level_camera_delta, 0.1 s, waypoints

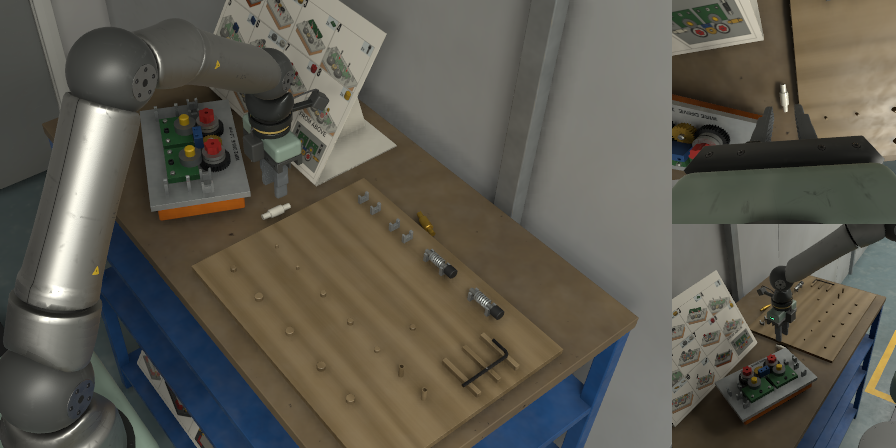R -100 967 1067, 0 100 0, 56 0 -83, 30. Base. Camera 1040, 0 71 71, 100 0 0

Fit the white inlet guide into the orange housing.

R500507500500499500501 B500500500
